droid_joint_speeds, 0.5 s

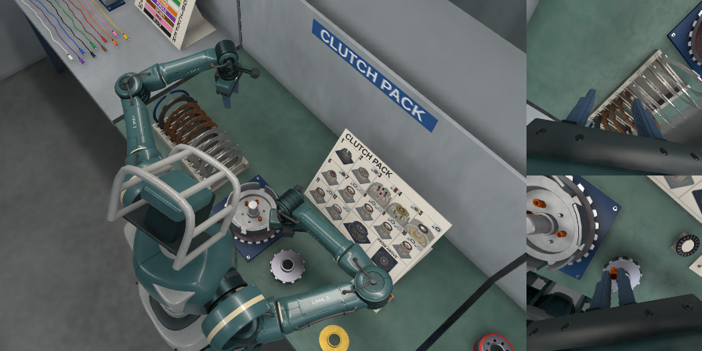R joints 99 25 -97 122 -85 83 48, 323 -45 999, 0 -1 -100, 75 -66 1, 12. L joints 105 73 -93 94 -85 101 -35, 438 430 1082, 0 0 -100, -83 -56 0, 58. Torso joints 427. Base. Camera -36 -442 2328, 27 40 -88, 82 -58 -1

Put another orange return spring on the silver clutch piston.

[-0.04, -0.78, 0.07, -0.36, 0.02, 0.00, 0.42, 0.92, 0.00, 0.00, 0.00, 0.00, 0.00, 0.00, 0.00, 0.47, 0.000, 0.000, 0.000, 0.000]
